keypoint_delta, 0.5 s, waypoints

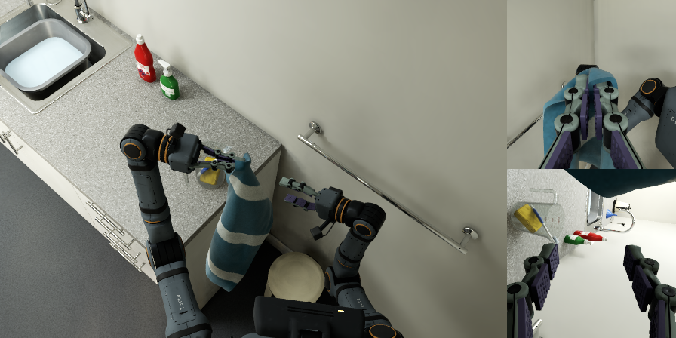R 147 1128 604, -81 32 49, -29 -95 15, 64. L 6 911 552, 97 0 -23, -23 1 -97, 2. Camera 1505, 4 86 51, 100 -5 0

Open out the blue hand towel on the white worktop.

R531562509516525482485536463 L502500500501500505499500496
